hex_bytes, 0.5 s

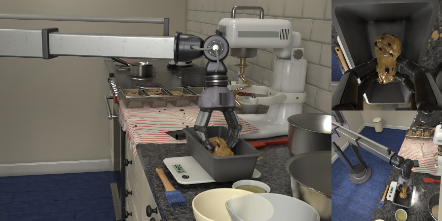R 144 352 1055, 5 98 -19, 97 0 26, 34, tips 18 -24 147, 18 26 148, -18 25 148, -18 -25 147. Camera 426, 1 24 97, 100 -2 0

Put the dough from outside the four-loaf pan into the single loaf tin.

8017FA7EA800800800A458007827FD8008778028008728018007897FA
